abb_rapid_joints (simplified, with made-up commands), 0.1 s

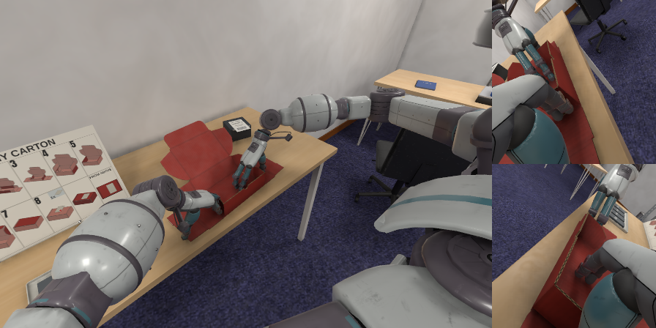R joints 102 37 -87 94 106 -56 -52, 689 -2 840, 2 4 -100, -15 99 3, 119, tips 21 -15 150, 30 130 153, 6 131 154. L joints 103 71 -90 113 102 -47 -49, 616 275 850, 11 3 -99, -19 98 1, 119, tips 21 14 152, 30 -130 153, 6 -130 154. Torso joints 420. Base. Camera 144 453 1480, 62 -48 -62, -62 -78 -1
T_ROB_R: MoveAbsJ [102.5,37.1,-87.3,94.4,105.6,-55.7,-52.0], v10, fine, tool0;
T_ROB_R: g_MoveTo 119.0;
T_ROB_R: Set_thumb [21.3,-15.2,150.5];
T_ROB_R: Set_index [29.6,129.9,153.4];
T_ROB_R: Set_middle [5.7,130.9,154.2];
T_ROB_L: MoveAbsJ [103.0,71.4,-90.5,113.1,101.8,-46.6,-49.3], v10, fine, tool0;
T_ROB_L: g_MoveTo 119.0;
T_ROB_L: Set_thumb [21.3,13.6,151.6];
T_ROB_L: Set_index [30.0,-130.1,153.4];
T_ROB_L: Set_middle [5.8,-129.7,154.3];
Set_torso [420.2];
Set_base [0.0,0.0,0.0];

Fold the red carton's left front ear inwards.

T_ROB_R: MoveAbsJ [101.0,36.3,-88.1,92.7,105.4,-55.3,-52.9], v150, fine, tool0;
T_ROB_R: g_MoveTo 109.7;
T_ROB_R: Set_thumb [23.2,-7.7,152.3];
T_ROB_R: Set_index [29.6,130.7,153.4];
T_ROB_R: Set_middle [4.5,133.7,155.7];
T_ROB_L: MoveAbsJ [104.8,66.1,-91.5,108.6,107.4,-51.5,-47.2], v300, fine, tool0;
T_ROB_L: Set_thumb [21.3,13.7,151.5];
T_ROB_L: Set_index [30.5,-130.3,153.5];
T_ROB_L: Set_middle [5.6,-130.6,154.2];
